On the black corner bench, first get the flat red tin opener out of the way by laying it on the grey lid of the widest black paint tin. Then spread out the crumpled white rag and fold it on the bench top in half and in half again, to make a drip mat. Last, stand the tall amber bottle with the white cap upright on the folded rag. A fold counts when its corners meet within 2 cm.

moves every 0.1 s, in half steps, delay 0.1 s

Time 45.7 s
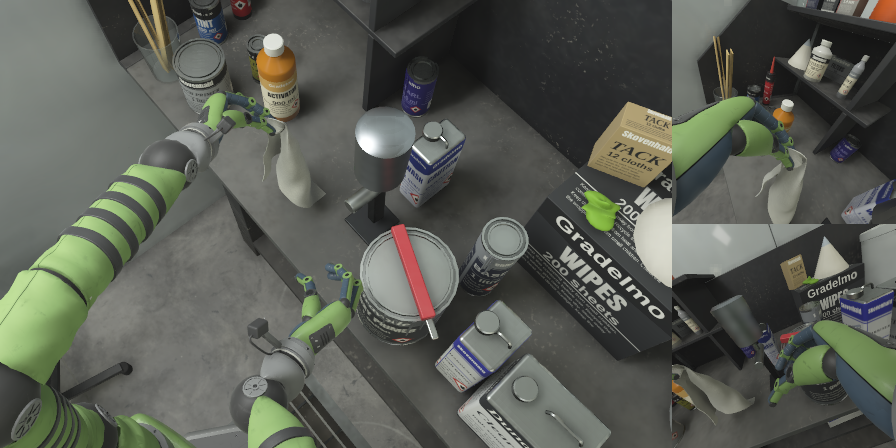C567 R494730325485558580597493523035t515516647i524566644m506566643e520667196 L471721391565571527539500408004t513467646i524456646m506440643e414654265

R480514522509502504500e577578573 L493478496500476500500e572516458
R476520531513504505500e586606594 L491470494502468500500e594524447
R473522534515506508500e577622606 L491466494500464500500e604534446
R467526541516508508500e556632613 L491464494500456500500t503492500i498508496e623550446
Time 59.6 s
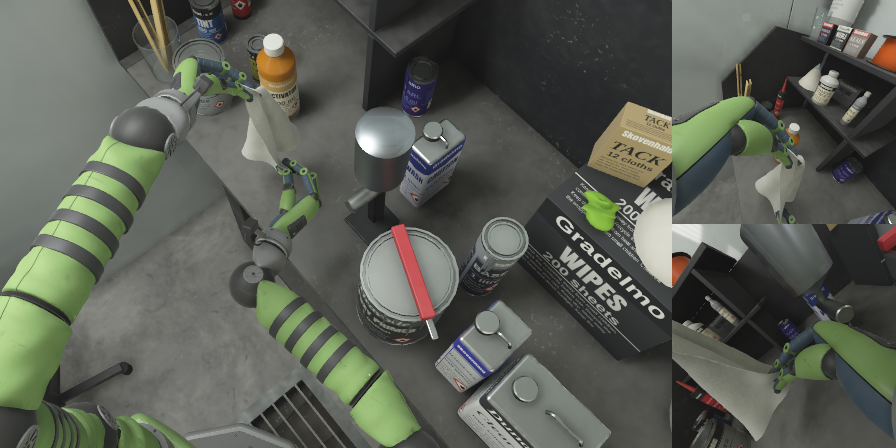C567 R478747383473529592596499528000t514535646i525545644m506546644e530739254 L465699393562571534549499413000t512463646i524456645m506442643e413654258

R524468461474498473500 L493544535495486497500
R527466457470498470500 L492548539495486497500
R525466457469498469500 L492550539495486497500
R525466459468500471500 L492548539495486495500
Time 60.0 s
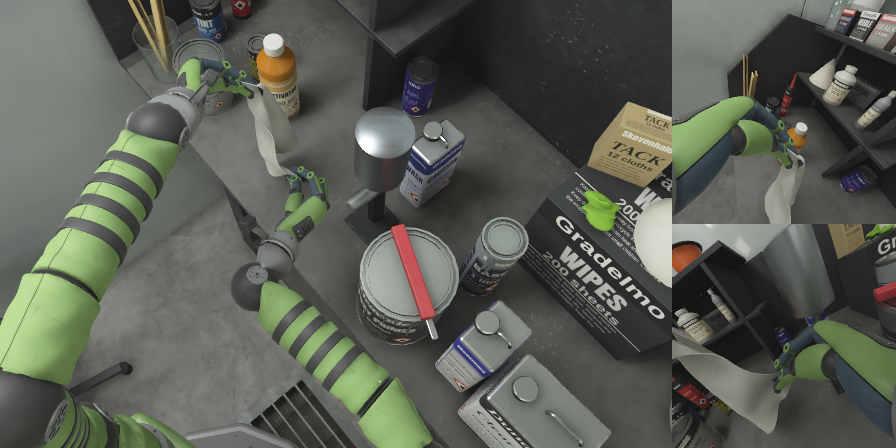C567 R484742375480550584594485531000t514535646i525545644m506546644e533724248 L463709401560571537557495418000t512463646i524456645m506442643e421655266

R522468462471500474500 L491542535495486495500
R515480473482500483500e501472486 L495526521497490497500
R508490485
hold
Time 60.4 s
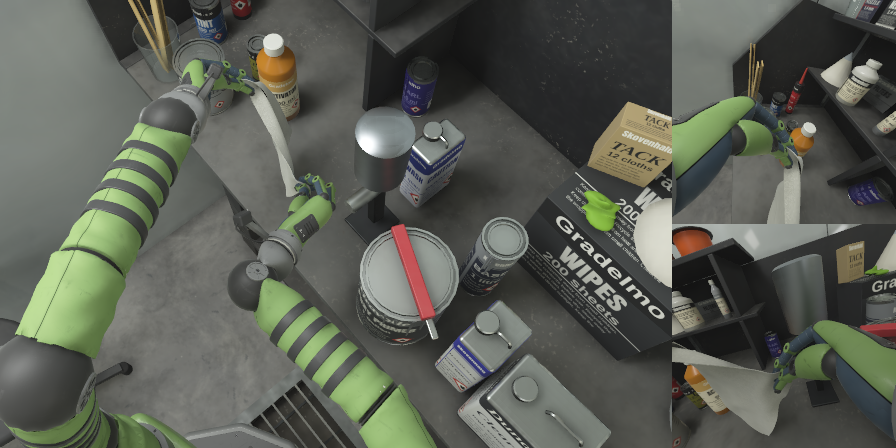C567 R487739370487563577592479533000t514535646i525545645m506546644e533717245 L462715407559571539562491422000t511464646i524456645m506442643e425657271

hold
hold
R499498498 L499498498
hold
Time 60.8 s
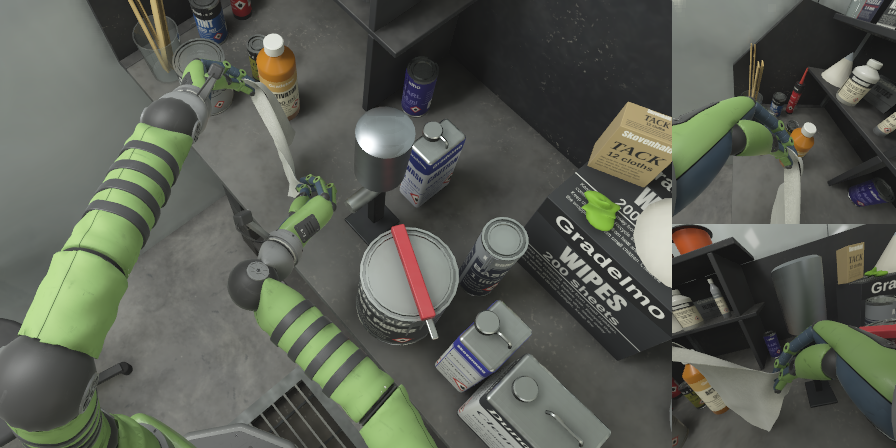C567 R487739370487563576592479533000t514535646i525545645m506546644e533717245 L462715407559571539562491422000t511464646i524456645m506442643e425657271

hold
hold
hold
hold
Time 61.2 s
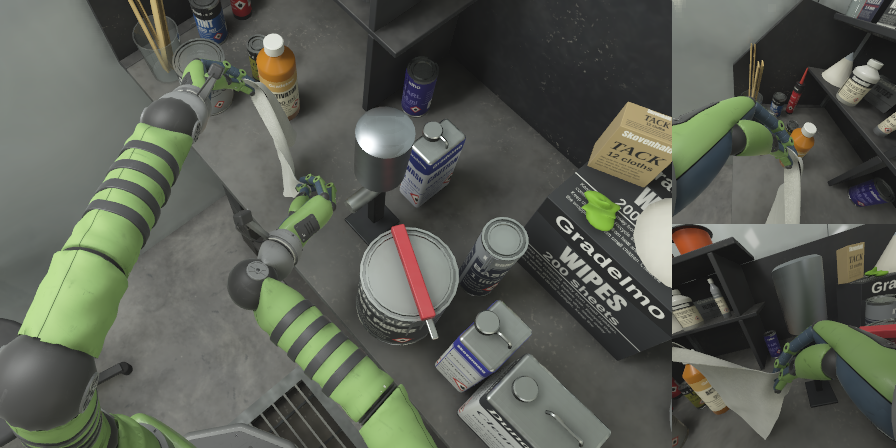C567 R487739370487563576592479533000t514535646i525545645m506546644e533717245 L462715407559571539562491422000t511464646i524456645m506442643e425657272

hold
hold
hold
hold
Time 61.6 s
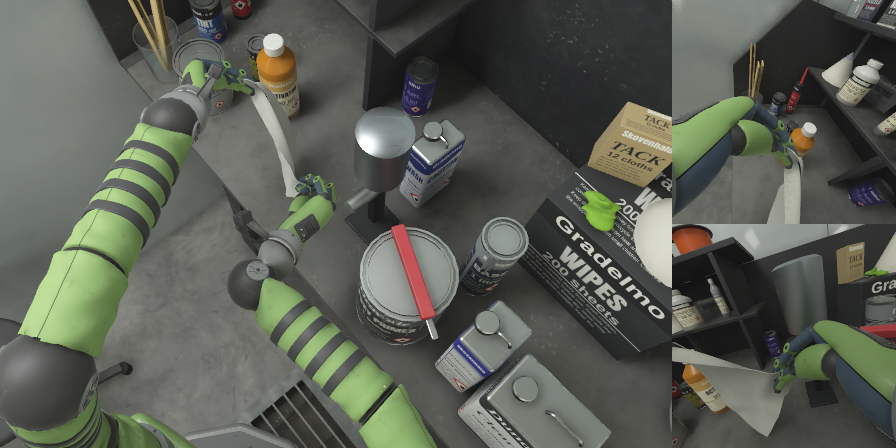C567 R487739370487563576592479533000t514535646i525545645m506546644e533717245 L462715407559571539562491422000t511464646i524456645m506442643e425657272

hold
hold
hold
R489496485492500492500 L485508486499502506500
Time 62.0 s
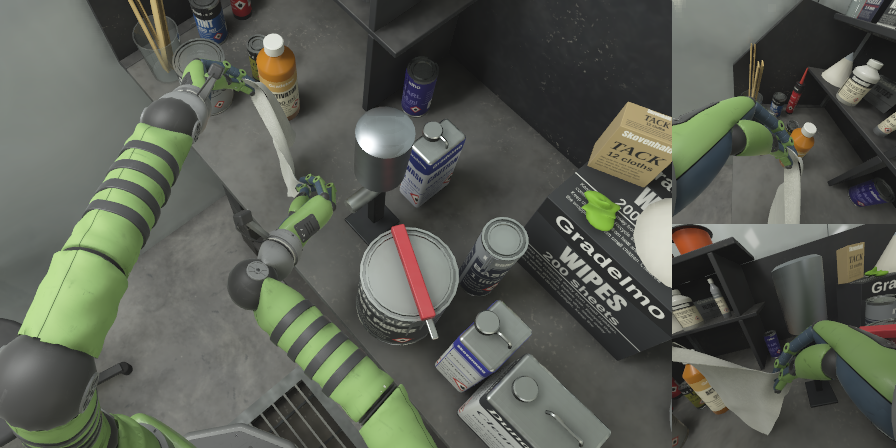C567 R487739370487563576592479533000t514535646i525545645m506546644e533717245 L462715407559571539562491422000t511464646i524456645m506442643e425657272

R478496474484498483500 L471520476495506511500
R464494462474498473500 L452534463494508517500
R457498456467498467500 L443544457493510521500
R452498453462500462500 L437552453492512525500
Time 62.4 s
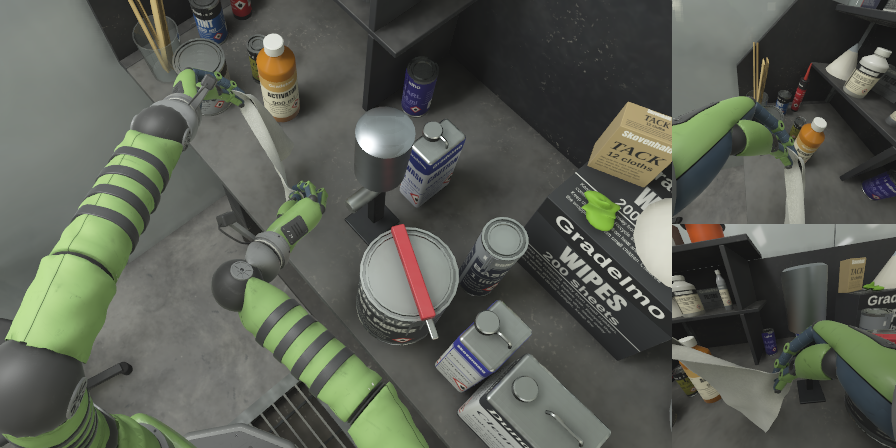C567 R483740365495573568588472537000t514535646i525545644m506546644e529713246 L456720402554576535560494420000t511464646i524456645m506442643e423656270

R450500452462500462500e435464519 L440554452490514524500t504494499i497508496
R448504452462498462500e433472520 L440554452490512522500
R448506452462498464500e431476522 L442554452491510520500t504494500
R446508453462498464500e425476520 L444554453493510521500i497507497m500501500
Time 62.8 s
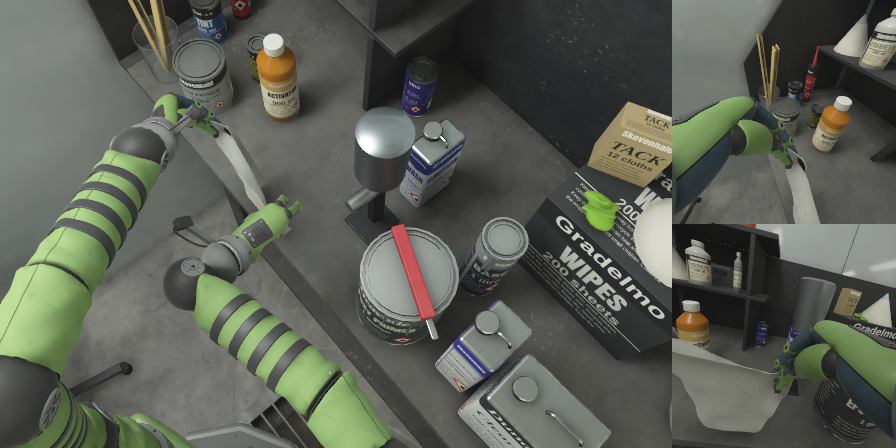C567 R474742354517588545579460548000t514535646i525545644m506546644e514704250 L443733392544586525554498416000t512464645i524457645m506442643e417655266

R447508456462500464500e418470516 L447554456493510521500
R454510462467500467500e419466509 L454548462493510519500
R463506468473500475500e430466501 L463536468494508515500
R479504478485500486500e457478498 L479520478
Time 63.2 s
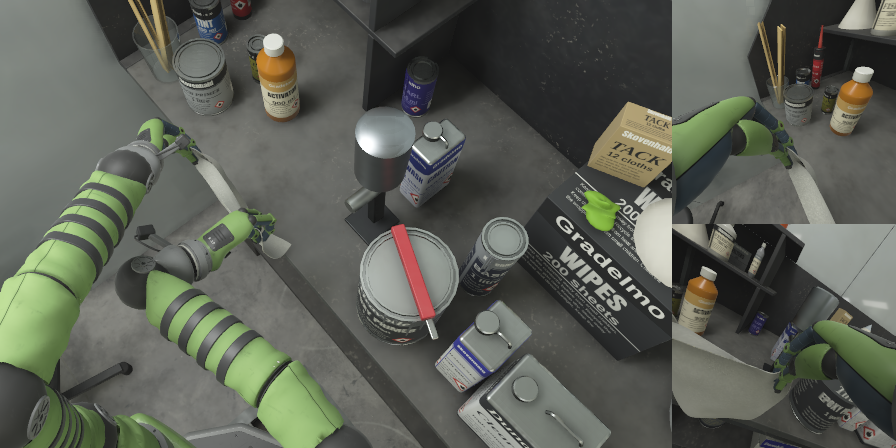C567 R466744347534590527570456556000t514535646i525545644m506546644e503700252 L434742386535592520549500413000t511464645i524457645m506443643e415654264

R493500488493500494500 L491508487
hold
hold
hold
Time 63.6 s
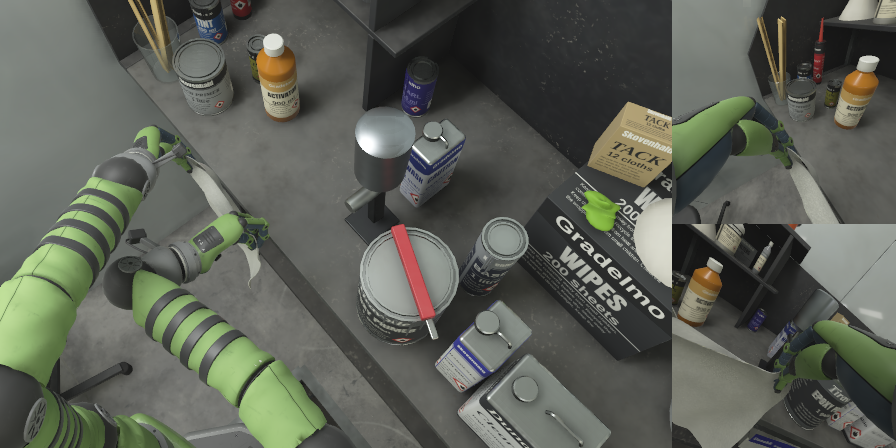C567 R465744345538590523568456558000t514535646i525545644m506546644e497697251 L432744384533593518548500412000t511464645i524457645m506443643e414654263

hold
hold
hold
hold
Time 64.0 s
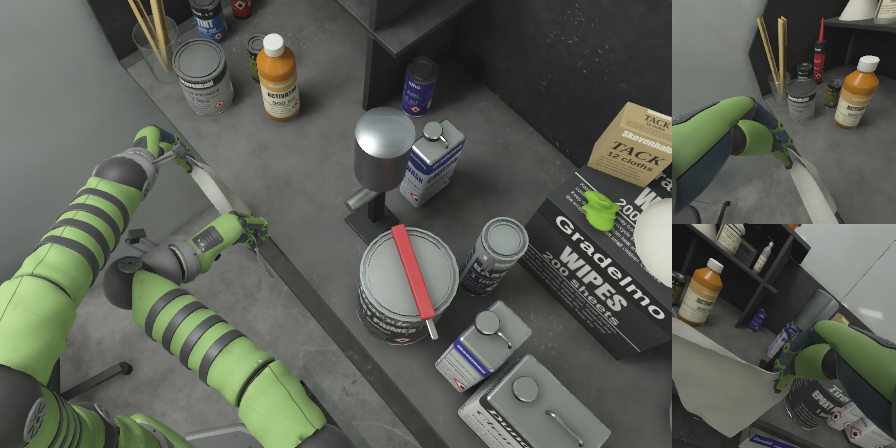C567 R465744345538590523568456558000t514535646i525545644m506546644e497697251 L432744384533593518548500412000t511464645i524457645m506443643e414654263

hold
hold
hold
hold
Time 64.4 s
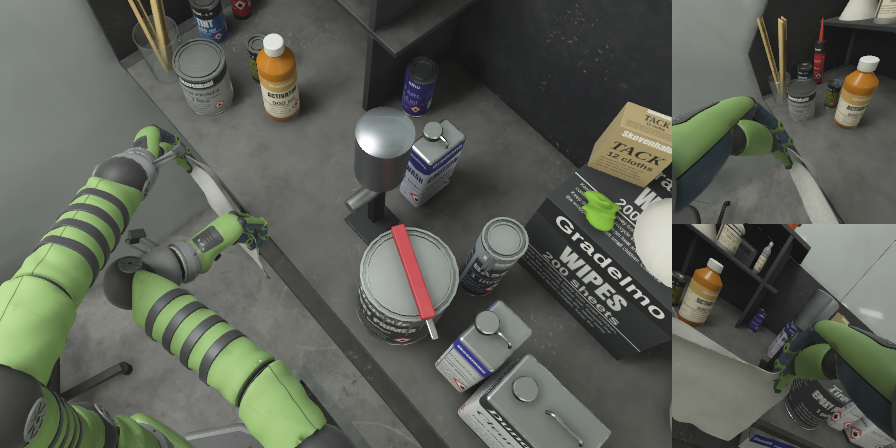C567 R465744345538590523568456558000t514535646i525545644m506546644e497697251 L432744384533593518548500412000t511464645i524457645m506443643e414654263

hold
hold
hold
hold
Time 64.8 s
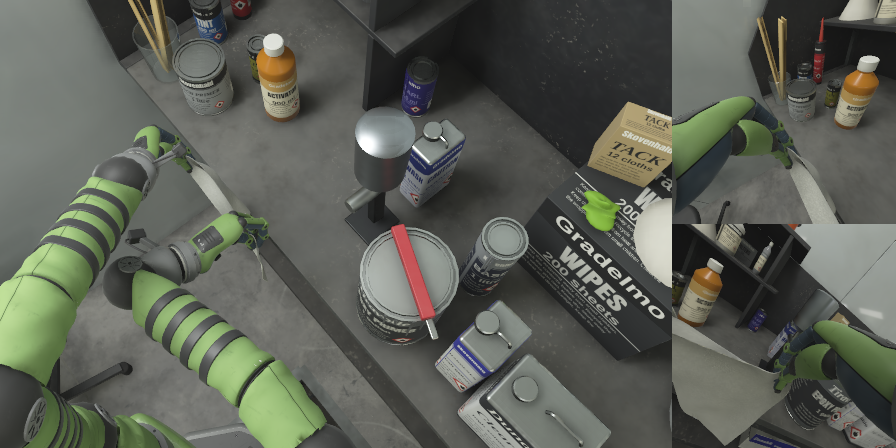C567 R465744345538590523568456558000t514535646i525545644m506546644e497697251 L432744384533593518548500412000t511464645i524457645m506443643e414654263

hold
hold
hold
hold
